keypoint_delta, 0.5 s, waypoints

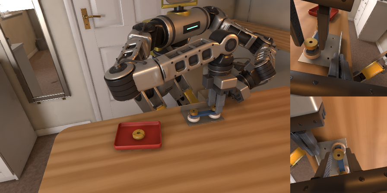R 198 362 521, 0 100 1, 20 1 -98, 35. L 202 387 586, -88 45 -14, -15 0 99, 3. Base. Camera 1189, -5 51 86, 100 9 0

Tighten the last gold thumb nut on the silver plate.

R500500500507500467492500534 L499498500503503496501503505 B500500500
